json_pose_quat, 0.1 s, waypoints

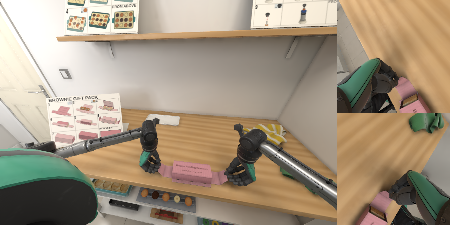R 457 -49 46, -19 50 -85, 30 -79 -53, 0, tips 14 43 124, 21 51 126, 4 50 124, -12 51 122, -28 53 109. L 353 245 47, 18 -50 -85, 29 -80 53, 0, tips 15 -45 123, 21 -53 126, 4 -50 125, -13 -51 122, -27 -53 109. Base. Head 28 30. Camera 98 43 535, 74 41 -53, 47 -88 -2
{"right": {"position": [0.457, -0.049, 0.046], "rotation": [0.272, -0.945, -0.172, 0.052], "gripper": 0.000, "thumb": [0.014, 0.043, 0.124], "index": [0.021, 0.051, 0.126], "middle": [0.004, 0.050, 0.124], "ring": [-0.012, 0.051, 0.122], "little": [-0.028, 0.053, 0.109]}, "left": {"position": [0.353, 0.245, 0.047], "rotation": [0.271, 0.947, 0.164, 0.048], "gripper": 0.000, "thumb": [0.015, -0.045, 0.123], "index": [0.021, -0.053, 0.126], "middle": [0.004, -0.050, 0.125], "ring": [-0.013, -0.051, 0.122], "little": [-0.027, -0.053, 0.109]}, "base": [0.000, 0.000, 0.000], "head": [0.488, 0.525]}

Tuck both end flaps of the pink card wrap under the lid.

{"right": {"position": [0.456, -0.045, 0.043], "rotation": [0.260, -0.949, -0.173, 0.048], "gripper": 0.001, "thumb": [0.016, 0.053, 0.121], "index": [0.020, 0.045, 0.124], "middle": [0.004, 0.049, 0.124]}, "left": {"position": [0.354, 0.239, 0.045], "rotation": [0.263, 0.950, 0.161, 0.044], "thumb": [0.016, -0.051, 0.121], "index": [0.021, -0.047, 0.123], "middle": [0.004, -0.048, 0.124], "ring": [-0.013, -0.050, 0.122]}, "base": [0.000, 0.000, 0.001], "head": [0.486, 0.524]}
